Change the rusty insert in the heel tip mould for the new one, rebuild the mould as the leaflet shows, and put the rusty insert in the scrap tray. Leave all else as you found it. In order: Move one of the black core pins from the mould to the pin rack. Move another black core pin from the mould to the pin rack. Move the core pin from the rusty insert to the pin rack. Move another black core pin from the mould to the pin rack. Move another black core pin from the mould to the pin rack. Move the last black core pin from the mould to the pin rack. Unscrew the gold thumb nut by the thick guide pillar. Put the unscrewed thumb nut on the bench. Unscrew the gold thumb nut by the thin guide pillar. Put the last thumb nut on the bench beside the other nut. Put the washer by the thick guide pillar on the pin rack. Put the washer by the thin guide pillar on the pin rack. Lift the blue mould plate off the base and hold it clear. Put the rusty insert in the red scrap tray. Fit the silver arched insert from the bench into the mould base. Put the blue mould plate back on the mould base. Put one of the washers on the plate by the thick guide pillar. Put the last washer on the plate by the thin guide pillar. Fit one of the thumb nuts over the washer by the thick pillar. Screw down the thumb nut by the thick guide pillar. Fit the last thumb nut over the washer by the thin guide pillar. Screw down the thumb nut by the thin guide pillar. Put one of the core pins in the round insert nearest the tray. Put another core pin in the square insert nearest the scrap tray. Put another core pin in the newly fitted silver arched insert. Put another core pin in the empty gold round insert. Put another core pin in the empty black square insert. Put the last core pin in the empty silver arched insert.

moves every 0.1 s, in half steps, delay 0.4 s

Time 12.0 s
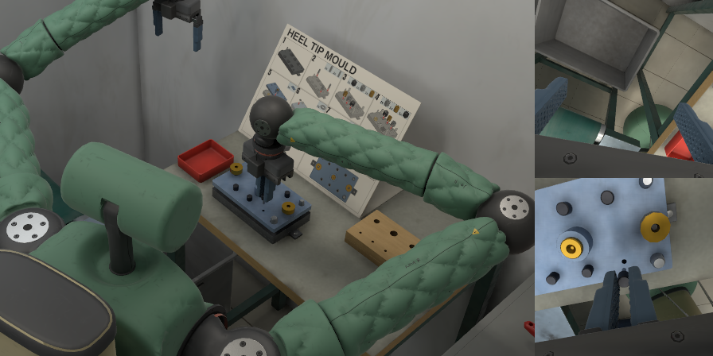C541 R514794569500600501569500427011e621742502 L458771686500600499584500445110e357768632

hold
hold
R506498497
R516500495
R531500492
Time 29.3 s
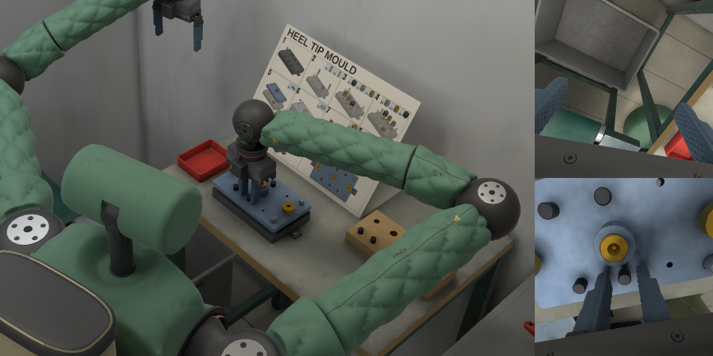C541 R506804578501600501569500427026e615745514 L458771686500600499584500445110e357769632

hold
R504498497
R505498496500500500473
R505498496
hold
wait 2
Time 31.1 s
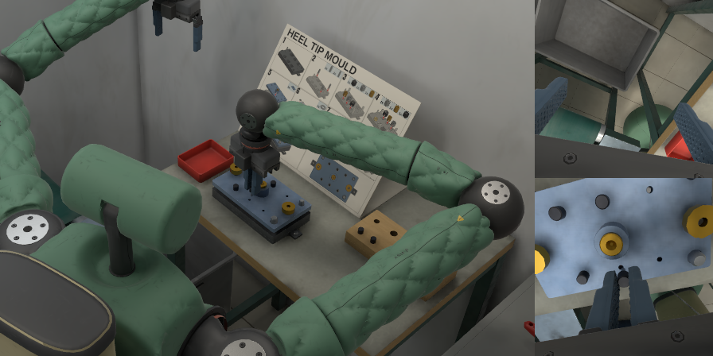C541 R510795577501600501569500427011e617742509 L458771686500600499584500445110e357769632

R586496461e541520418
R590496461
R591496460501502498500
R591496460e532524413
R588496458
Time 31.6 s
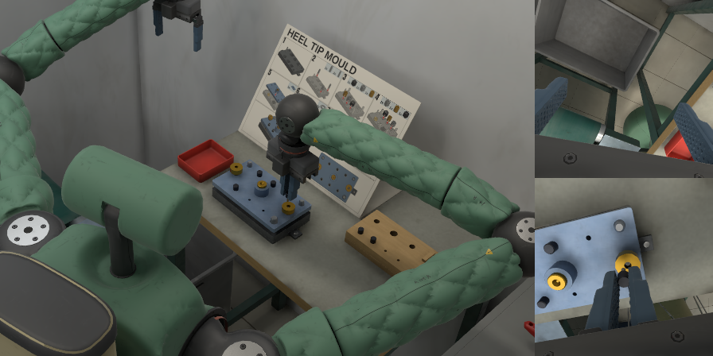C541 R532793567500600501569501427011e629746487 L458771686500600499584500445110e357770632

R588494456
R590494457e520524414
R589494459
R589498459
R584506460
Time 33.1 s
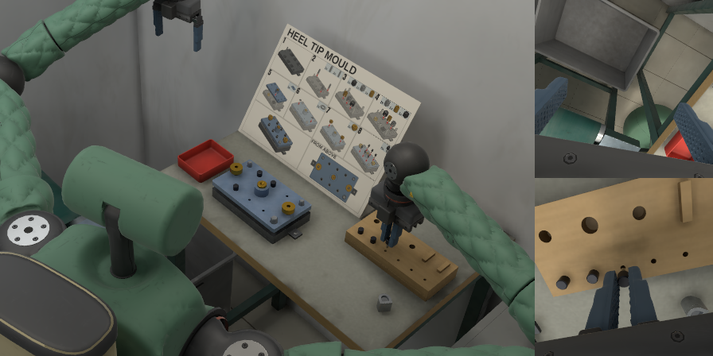C541 R581802546501600501568500427011e641762435 L459771686500600499584500445110e357769632

hold
R496498498
R495498497
R496500495
R499502497
R499504497
R499506497
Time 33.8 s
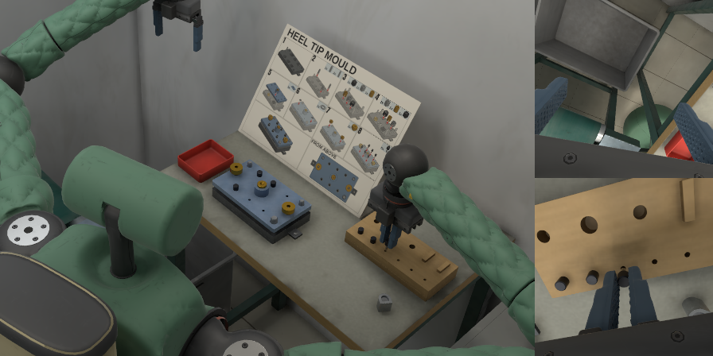C541 R581802545501600501568500427011e641762435 L458771686500600499584500445110e357769632

R499508497
R499506497
R497506496
R499506497
R499506497
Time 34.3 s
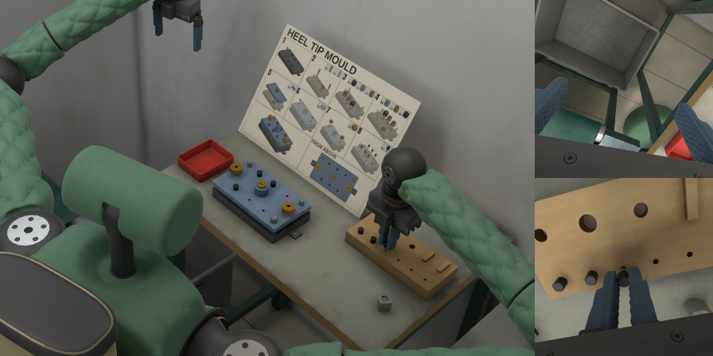C541 R581804545501600501568500427011e641762435 L458771686500600499584500445110e357769632

R498506499
R498506499
R499506497
R499504497
hold
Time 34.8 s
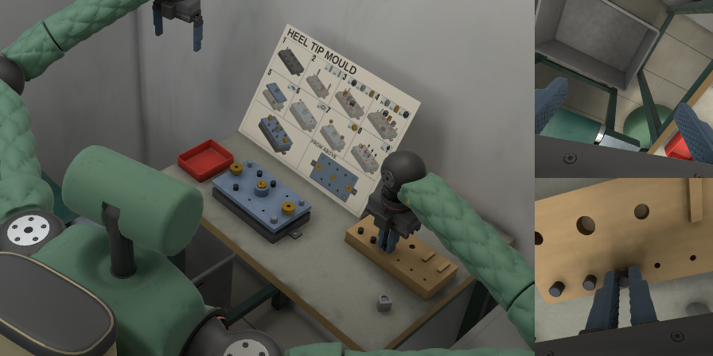C541 R581806545501600501568500427011e641763435 L458771686500600499584500445110e357769632

hold
R499498497500500500514
hold
hold
hold
hold
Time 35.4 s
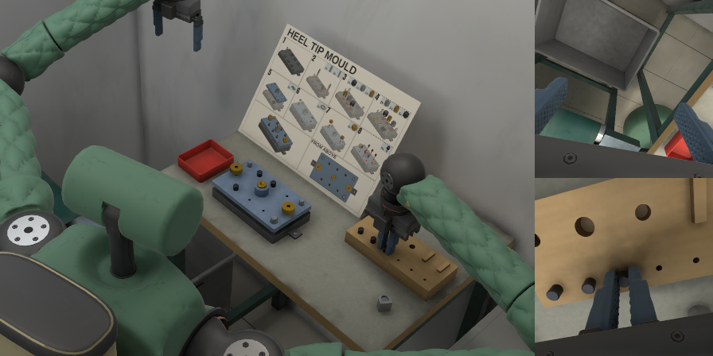C541 R580808545501600501568500427011e641764435 L458771686500600499584500445110e357769632

hold
R499492497
R499482497e499490506
R499468497
R496454498
R480448512
R461452527
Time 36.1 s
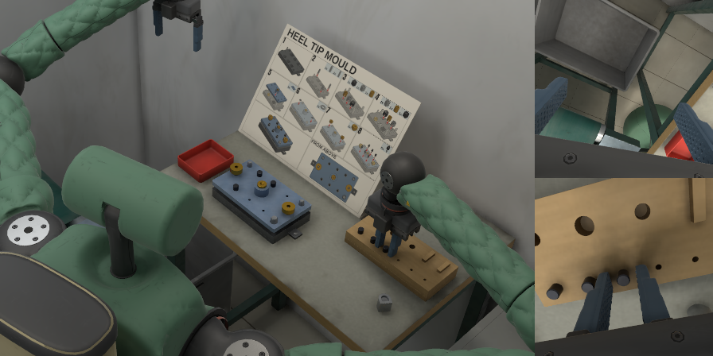C541 R580806545501600501568500427025e641763435 L459771686500600499584500445110e357770632

R440466541e495472583
R429484549
R424492555
R424496555e483484606
R423496557
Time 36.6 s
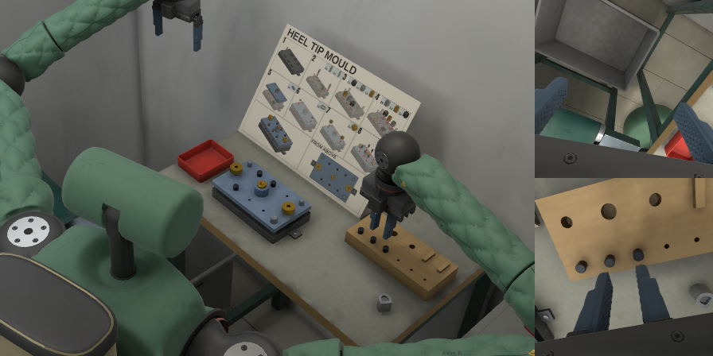C541 R575796549501600501568500427025e640759440 L458771685500600499584500445110e357770632

R427498554
R425498553e472488601
R426496551
R427496550
R428500548e462492591
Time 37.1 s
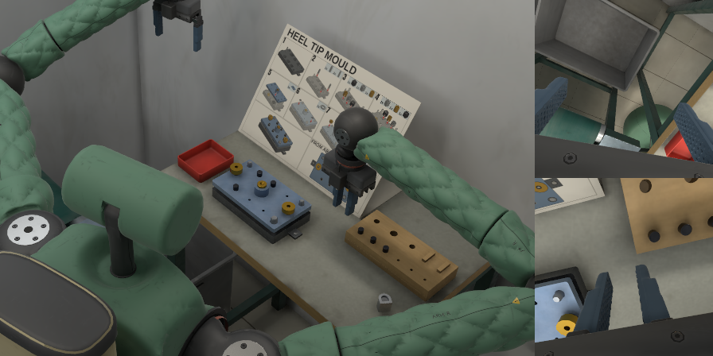C541 R553795566501600501568500427025e635751471 L458771686500600499584500445110e357769632

R427500550
R427500550
R427510550e454502589
R437522544
R461532527
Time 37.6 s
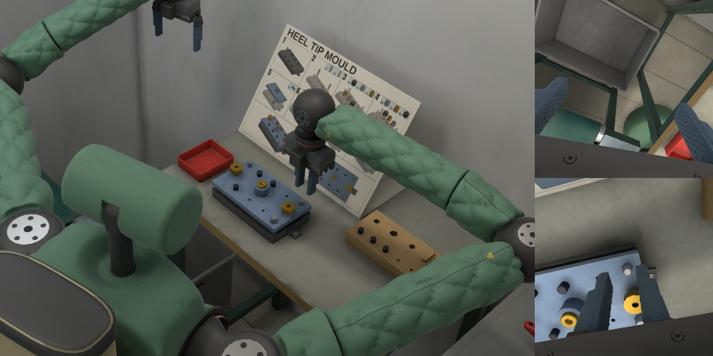C541 R535795579501600501568500427025e628748491 L458771686500600499584500445110e357769632

R484538510
R497532501
R501518498500498500500
R499506497
hold
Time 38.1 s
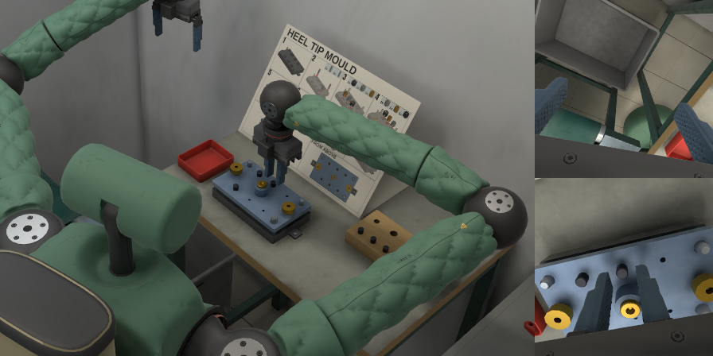C541 R520801590501600501568500427025e618747510 L458771686500600499584500445110e357769632

hold
R502498496
R502498496
hold
R502496496
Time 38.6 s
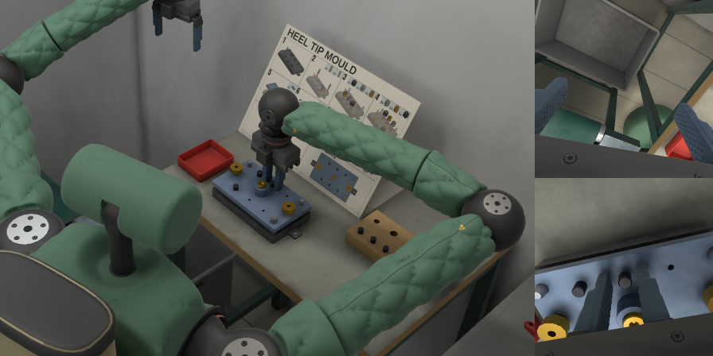C541 R520805591501600501569499427025e618750511 L458771686500600499584500445110e357769632

R503494495
R503494495502500501474
hold
R501496498500500500500
R502498496
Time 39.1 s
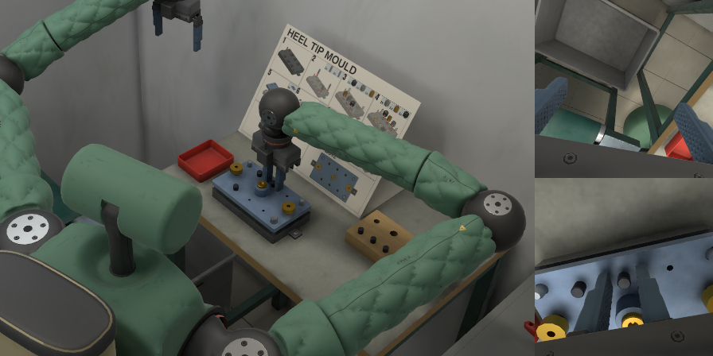C541 R520805590501600501569500427025e618750511 L458771686500600499584500445110e357769632

hold
hold
R502492496
R503484495
R502472496e494488503
R502462496
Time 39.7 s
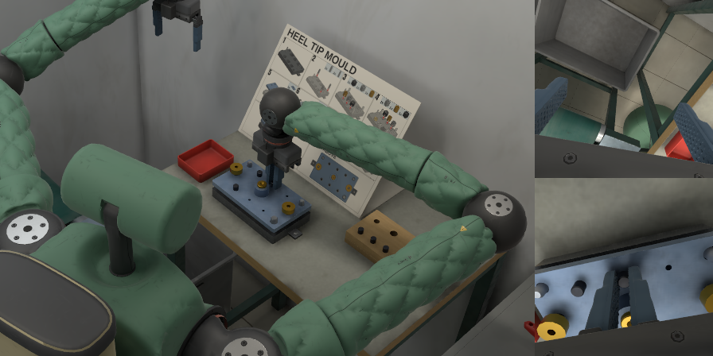C541 R520804590501600501569500427011e619750511 L458771686500600499584500445110e357769632

R510452489
R523448478
R544460464
R559476452e536504440
R570490444
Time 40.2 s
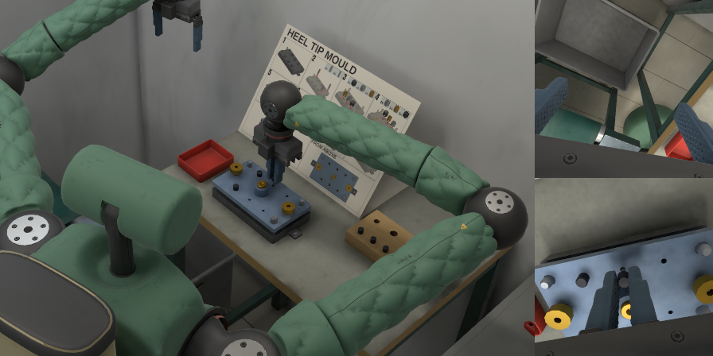C541 R521797590501600501569500427011e618746509 L458771686500600499584500445110e357769632

R573498443
R571502442e538520423
R567500445
R569496446
R573494443
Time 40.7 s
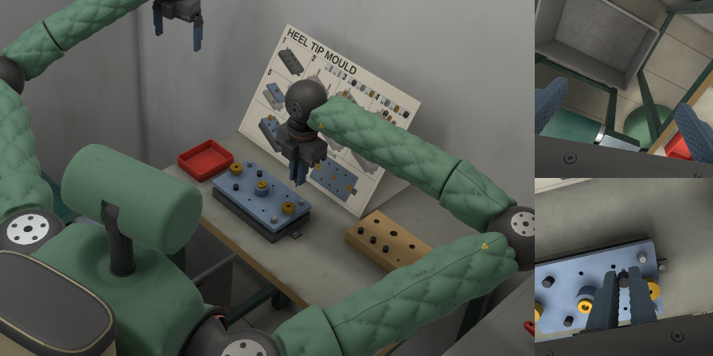C541 R536792577501600501569500427011e628747491 L458771685500600499584500445110e357769632

R575494442e525518414
R573498443
R573498443
R572498445
R571498447e511518418
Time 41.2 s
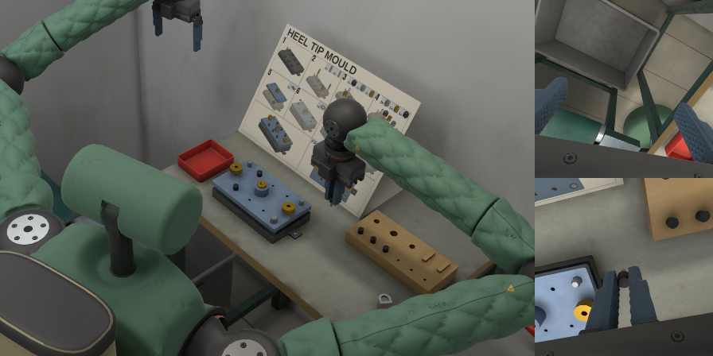C541 R555792563501600501569500427011e636751467 L458771686500600499584500445110e357769632

R570498444
R571500442
R570506444
R555520454
R538534466e501522455
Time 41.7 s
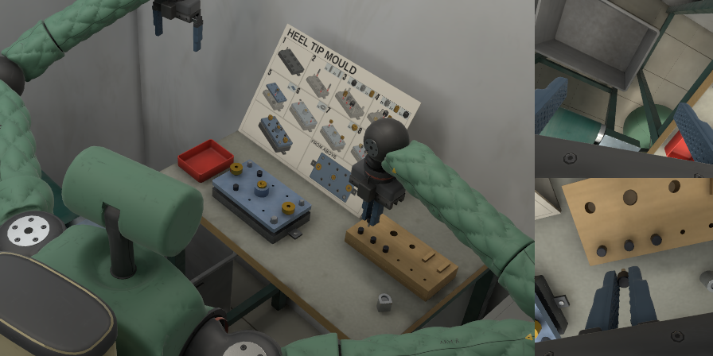C541 R574792549501600501569500427011e640756442 L458771686500600499584500445110e357770632

R518538482
R505536494
R498526499
R497514501
R498506499
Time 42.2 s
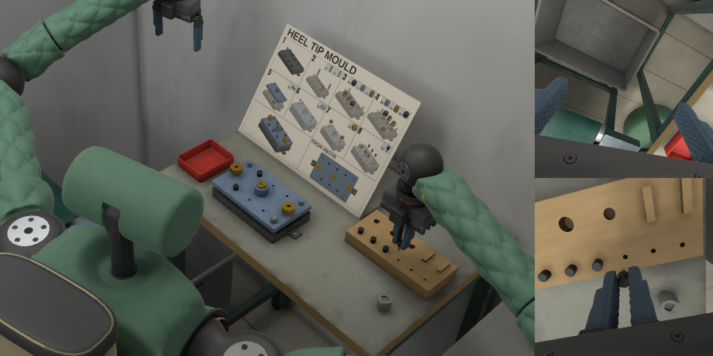C541 R587798538501600501569500427011e640762425 L459771685500600499584500445110e357769632

hold
hold
hold
hold
hold
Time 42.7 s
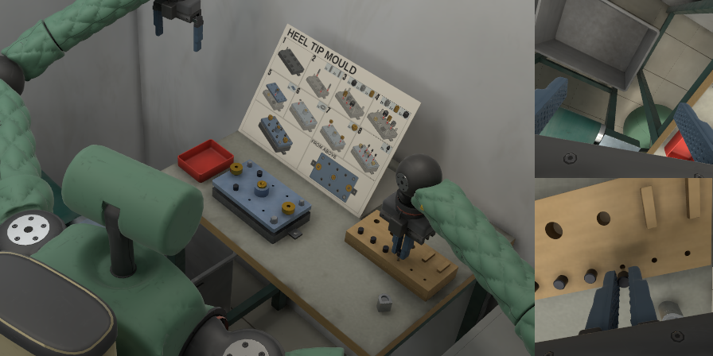C541 R587803538501600501569500427011e640764425 L459771686500600499584500445110e357769632

R499496502
hold
R499498502
R500502500
R500504500
R499506497
R499506497
R499508497
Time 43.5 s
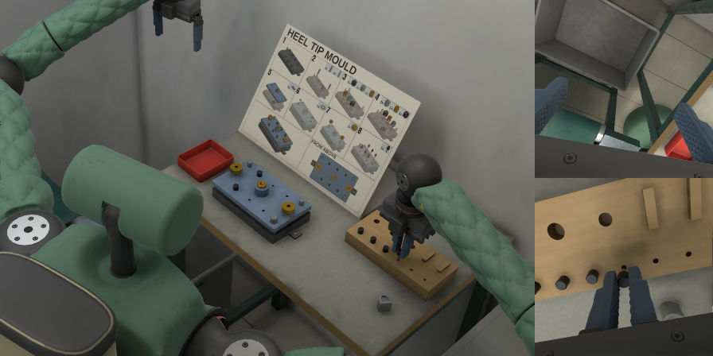C541 R587803539501600501569500427011e640764426 L459771686500600499584500445110e357769632

R498508499
R499508497
R499508497
R499506497
R499502497
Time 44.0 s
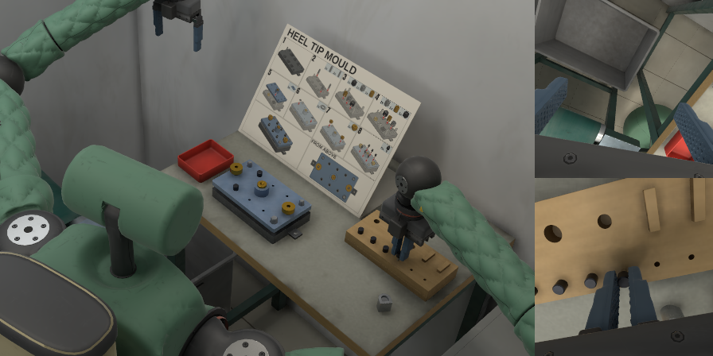C541 R587805539501600501569500427011e640765426 L459771685500600499584500445110e357769632

hold
hold
R499498497500500500514
hold
hold
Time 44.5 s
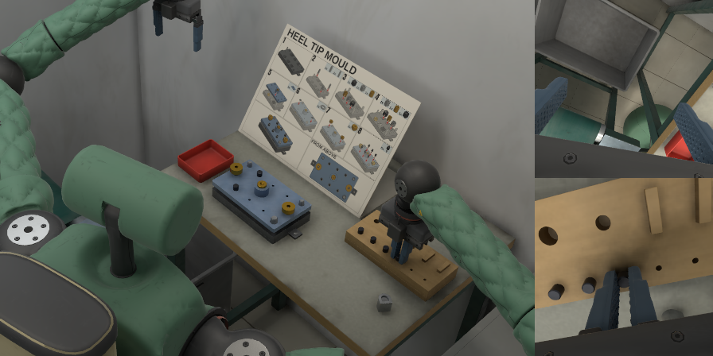C541 R587807539501600501569500427011e640766425 L459771686500600499584500445110e357769632

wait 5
R500490500
R500480500
R500464500e499486511
R497452501
R477446510
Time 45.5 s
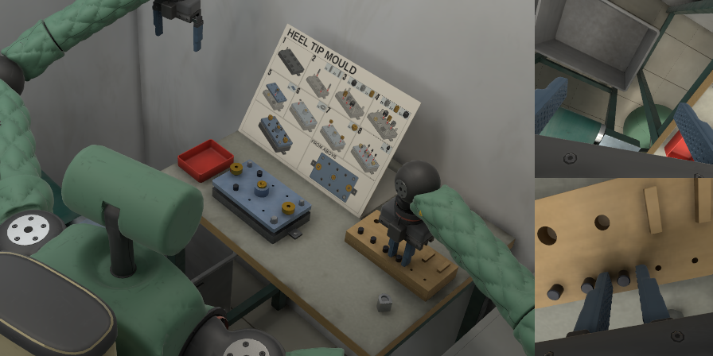C541 R587807539501600501569500427025e640766425 L459771686500600499584500445110e357769632

R449450523
R426466534
R415482541e497472596
R412496542
R412500542
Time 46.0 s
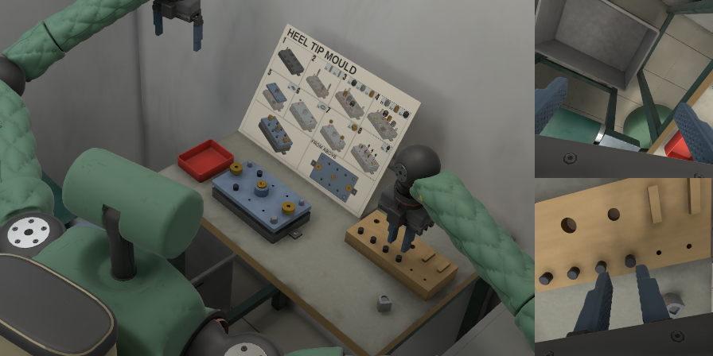C541 R584797541501600501569500427025e640762428 L458770685500600499584500445110e358770632

R415502541e488484600
R414498543
R418496545502502501500
R417496547e473484603
R415494546
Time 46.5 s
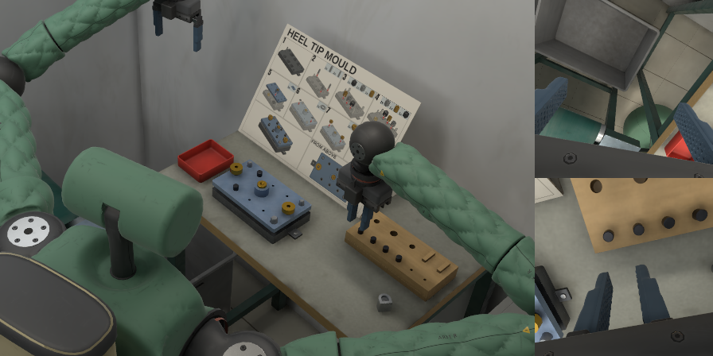C541 R559794554501600500569500427025e638753457 L458771686500600499584500445110e357770632

R414494543
R418500541e462488595
R418502541
R418504541
R412504542e449494598
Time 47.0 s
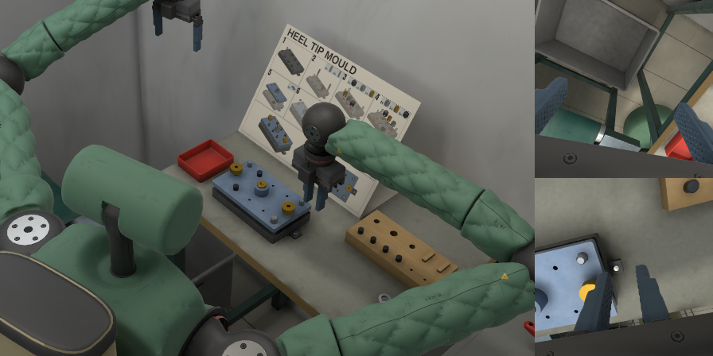C541 R537794567501600501568500427025e631748483 L458771686500600499584500445110e357769632

R412502542
R411498546
R417504542e440498584
R427512536
R452526522
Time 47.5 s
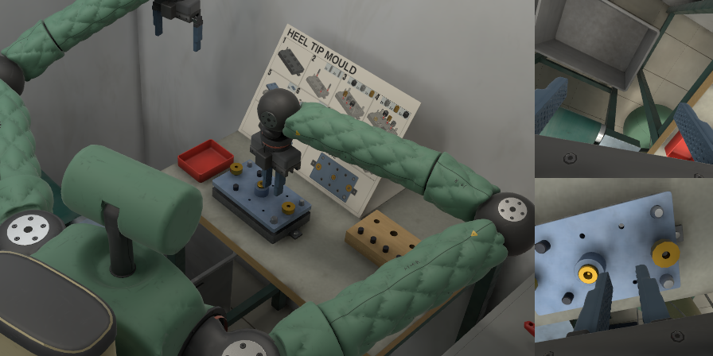C541 R514795579501600501568500427025e618743508 L458771686500600499584500445110e357769632

R477536510
R496532500
R500522496
R501510494
R500502496
